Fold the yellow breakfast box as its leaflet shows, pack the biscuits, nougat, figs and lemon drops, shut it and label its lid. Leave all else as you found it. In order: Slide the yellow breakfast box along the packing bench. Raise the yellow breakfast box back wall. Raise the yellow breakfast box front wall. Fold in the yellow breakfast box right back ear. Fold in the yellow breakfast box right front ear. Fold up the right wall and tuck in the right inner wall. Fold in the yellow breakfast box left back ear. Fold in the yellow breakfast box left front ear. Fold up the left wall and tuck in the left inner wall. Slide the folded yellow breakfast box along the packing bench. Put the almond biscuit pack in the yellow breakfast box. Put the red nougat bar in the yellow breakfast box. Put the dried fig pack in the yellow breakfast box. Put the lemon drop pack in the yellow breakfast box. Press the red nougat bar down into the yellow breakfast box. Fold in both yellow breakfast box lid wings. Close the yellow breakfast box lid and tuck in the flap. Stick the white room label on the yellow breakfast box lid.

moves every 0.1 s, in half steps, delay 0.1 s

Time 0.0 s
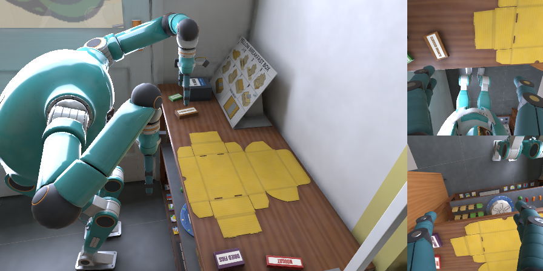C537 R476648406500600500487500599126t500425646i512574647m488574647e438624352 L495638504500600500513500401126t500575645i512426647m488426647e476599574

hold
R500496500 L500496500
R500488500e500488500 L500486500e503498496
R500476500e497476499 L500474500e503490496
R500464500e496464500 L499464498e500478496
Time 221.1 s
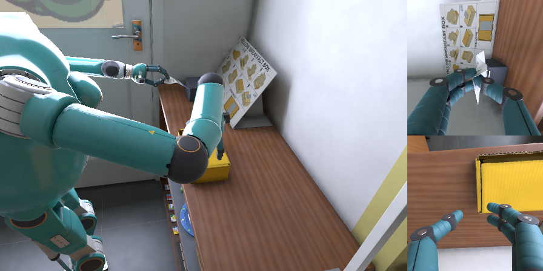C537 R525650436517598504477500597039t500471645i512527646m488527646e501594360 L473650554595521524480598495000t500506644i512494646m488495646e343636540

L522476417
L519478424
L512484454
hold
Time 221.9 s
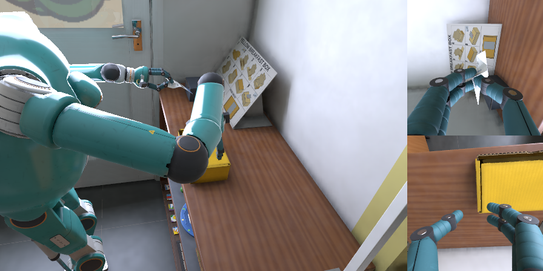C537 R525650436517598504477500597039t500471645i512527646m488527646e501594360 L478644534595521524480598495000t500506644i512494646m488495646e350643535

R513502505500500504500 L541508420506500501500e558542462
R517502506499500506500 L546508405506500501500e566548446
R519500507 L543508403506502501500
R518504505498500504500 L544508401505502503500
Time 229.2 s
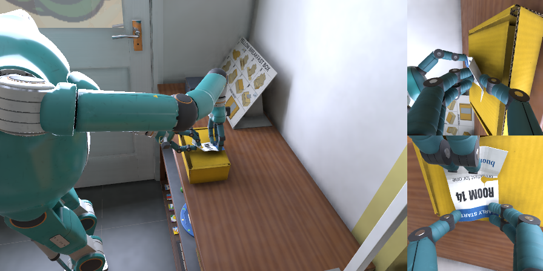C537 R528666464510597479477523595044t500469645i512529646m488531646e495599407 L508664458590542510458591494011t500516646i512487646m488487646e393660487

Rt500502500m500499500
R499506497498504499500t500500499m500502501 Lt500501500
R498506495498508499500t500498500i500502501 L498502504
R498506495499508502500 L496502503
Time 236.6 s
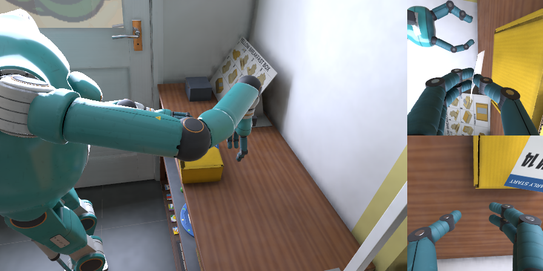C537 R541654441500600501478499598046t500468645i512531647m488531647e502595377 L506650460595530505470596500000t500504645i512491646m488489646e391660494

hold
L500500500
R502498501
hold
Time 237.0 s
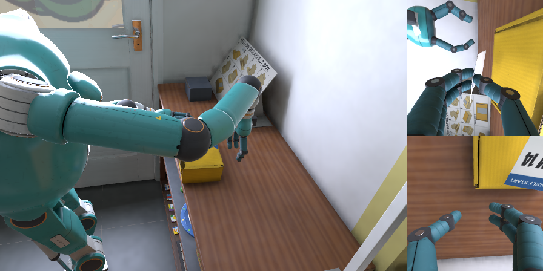C537 R541654441500600501478499598046t500468645i512531647m488531647e502595377 L506650460595530505470596500000t500504645i512491646m488489646e391660494

hold
hold
L500508496498494499500
L501514494496488498500
L503518490496486500500
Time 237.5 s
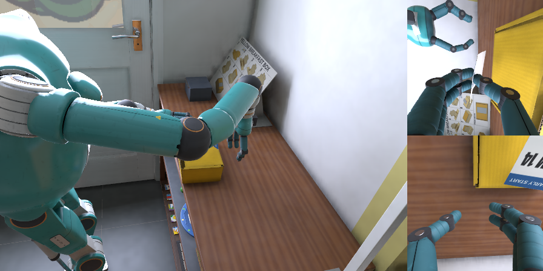C537 R542654441500600501478499598046t500468645i512531647m488531647e502595377 L506650459595529507471596499000t500504645i512491646m488489646e391660492

L504518488497486501500
L504520488497486501500
L501518489496486498500
L499512493
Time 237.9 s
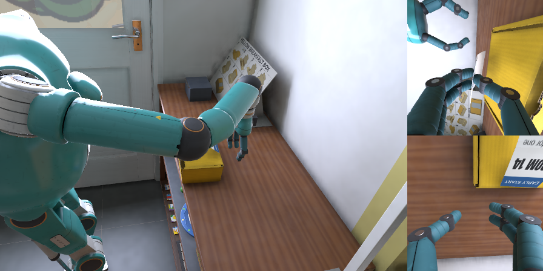C537 R542654441500600501478499598046t500468645i512531647m488531647e502595377 L507655457594530516471595493000t500504645i512491646m488489646e390661483

hold
hold
hold
L502506501499500502500
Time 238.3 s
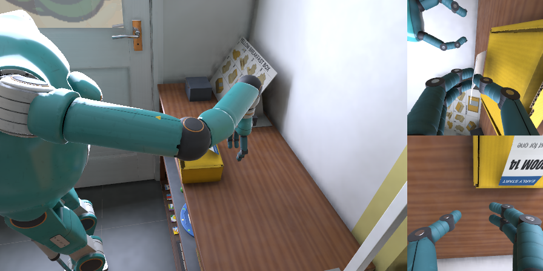C537 R542654441500600501478499598046t500468645i512531647m488531647e502595377 L507656457594529519472596491000t500504645i512491646m488489646e389661480

L504512500
L500516500497500505500
L492516498497500510500
L489514499495500513500
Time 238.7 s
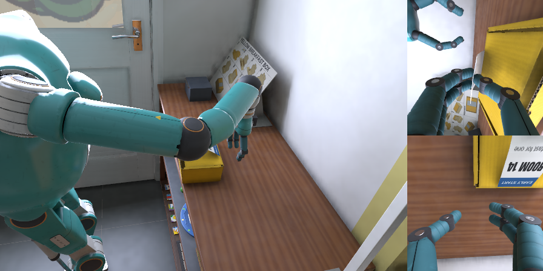C537 R542654441500600501478499598046t500468645i512531647m488531647e502595377 L507659457593531519470595490000t500504645i512491646m488489646e389661480

L491514500495498515500
L492516503495498515500
L495516502495500515500
L495514502495500515500
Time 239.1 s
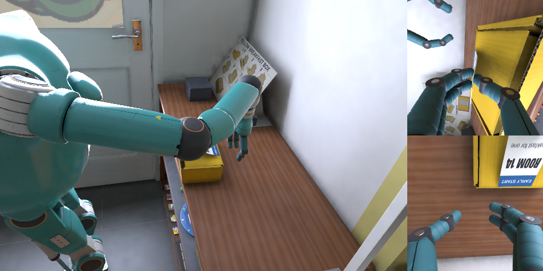C537 R542654441500600501478499598046t500468645i512531647m488531647e502595377 L505662457589542518460591487000t500504645i512491646m488489646e389661479

L495512502495500513500
L496508500
hold
L500502500
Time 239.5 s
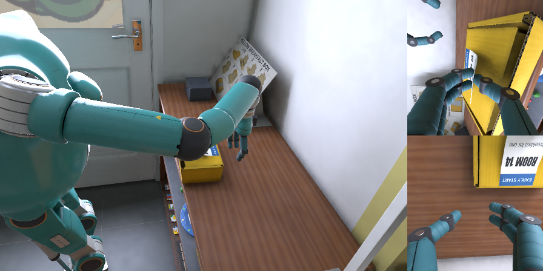C537 R542654441500600501478499598046t500468645i512531647m488531647e502595377 L503665457585550516452586484000t500504645i512491646m488489646e390661478

hold
R495500504t500503501i500496500m500495500
R482504522t500511501i500488500m500487500
R467510539499502497500t500511500i500488500m500487499
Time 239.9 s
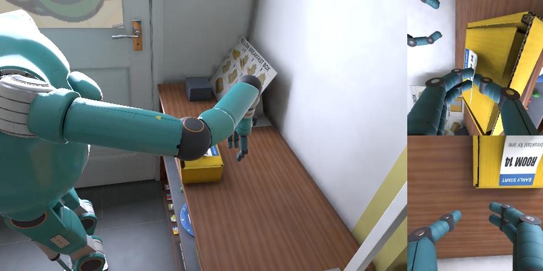C537 R541654441500600501478499598045t500469645i512530647m488530647e502595377 L503665457585550517452586484000t500504645i512491645m488489646e390661478

R458514548500504496500t500513500i500488500m500488499
R455516549500504496500t500506498i500495499m500494498
R458518548500504496500t500503500i500497500m500497500
R460518547502504496500t500505498i500496499m500497499
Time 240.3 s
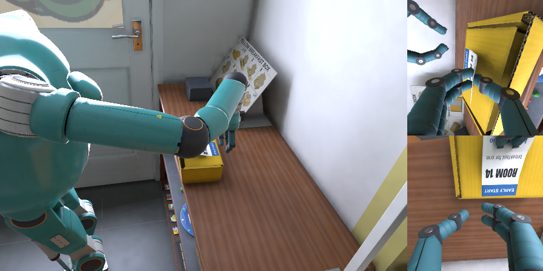C537 R533657451502600500480500598018t500482645i512517647m488517646e501597382 L503665457585550517452586484000t500504645i512491645m488489646e390661478

R464522540t500511496i500491497m500492497
R467526530501502498500t500501500i500498500m500499500
R476530517t500505499i500495499m500495499
R486534506500500500500t500497502i500502501m500502502
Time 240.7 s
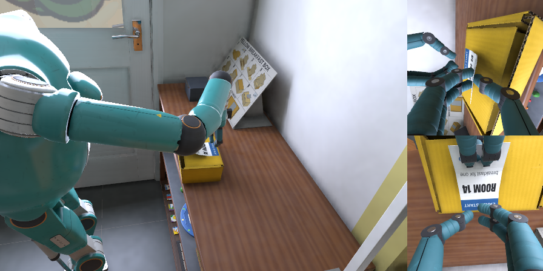C537 R525662460505600501482500598005t500489643i512512645m488511644e500601388 L503665457585550517452586484000t500504645i512491645m488489646e390661478

R495534502t500496502i500503501m500503501
R500528500
Rt500497501
R501514498t500497501m500502501
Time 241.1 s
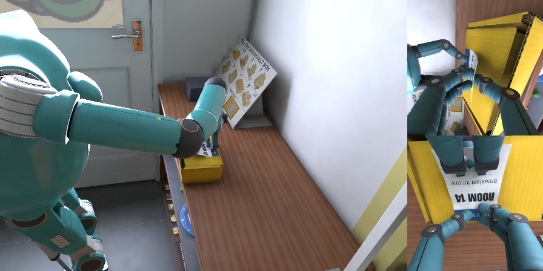C537 R523667461505600501483500598010t500486644i512513646m488513646e499604389 L503665457585550517452586484000t500504646i512491645m488489646e390661478

hold
Rt500496502i500503502
Ri500504502 Lt500502499i500502500m500504500
Rt500495503m500503502 L502496501t500501500i500501500m500501500
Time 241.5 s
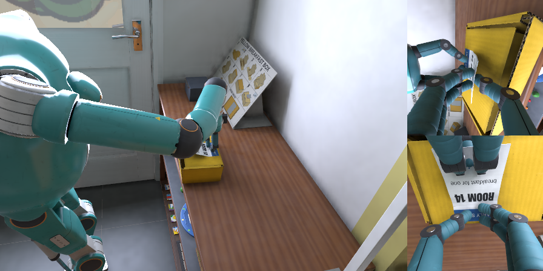C537 R523667461505600501483500598010t500486644i512513645m488514646e499604389 L503665457585550516452586484000t500505646i512491645m488489646e390661478

Ri500505503 L504496502i500499500m500499500
Ri500506503 L505494503t500501500i500497500m500496500
R501514498t500494503m500504502 L505496503t500502500i500495500m500495500
L505498503t500503500i500497500m500497500
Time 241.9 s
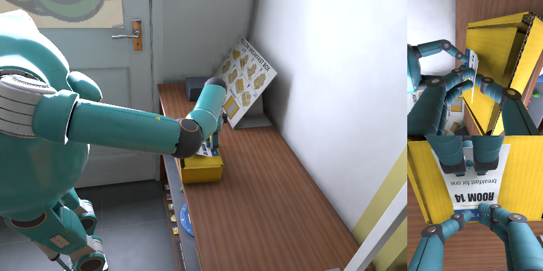C537 R523667461505600501483500598010t500486645i512513646m488513646e499604389 L504665457585550516452586484000t500506646i512491645m488489646e391660478

Rt500493503i500507503 Li500501500m500501500
Ri500507502 L498500499i500503500m500503500
Rt500492502i500508502m500505501 L492500498e497502505
L492500498
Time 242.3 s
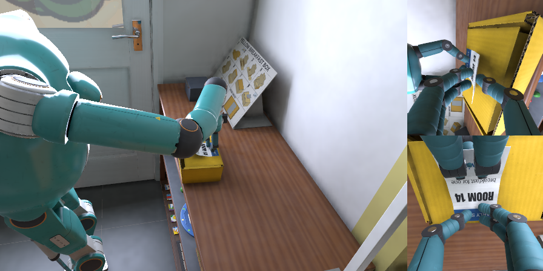C537 R523667461505600501483500598010t500486645i512513646m488514647e499604389 L504665457585550517452586484003t500509646i512489645m488488646e391660478

L492498498
Rt500492503i500508503m500505502 L494498499
Rt500491503
L496498500t500497498
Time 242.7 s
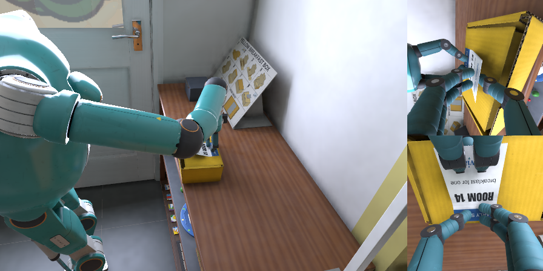C537 R523667461505600501482500598011t500485645i512514646m488514646e499604389 L503665457585550517452586484004t500511647i512491645m488489646e390661479

Rt500491503i500508503
Rm500506502 Lt500496498
Rt500491503i500509503 L492500498
L488500496
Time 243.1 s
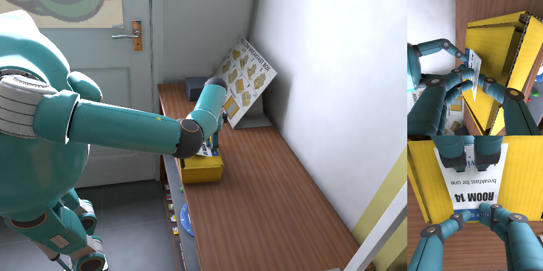C537 R523667461505600501482500598012t500485645i512514646m488514646e499604389 L502665457585550517452586484003t500510646i512491645m488489646e390661479

Rt500490503 L484498496t500496498
L482498495
L482498495
Rt500496502i500505502m500502501 L480498494t500498498
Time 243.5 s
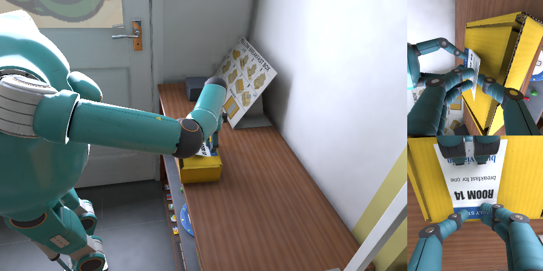C537 R523667461504600501482500598020t500480646i512518647m488517647e499604389 L500665457585550517452586484002t500509646i512491645m488489646e388661479

Rt500503499i500498499m500497499 L484500496t500505500i500499500
Rt500508498i500494498m500493498 L487498495t500506501
Rt500508497 L492500498i500498501m500499500
Rt500508497i500493498m500494498 L498500499i500498501
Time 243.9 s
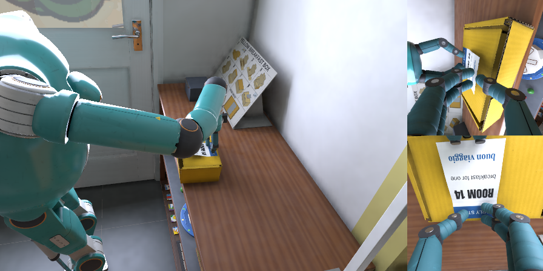C537 R523667461505600501483500598018t500481646i512517647m488516647e499604389 L496665456585550517452586484004t500511645i512490645m488489646e385662478

hold
Ri500498500m500499500
Rt500500501i500500501m500501501
Rt500499501i500501501m500502501
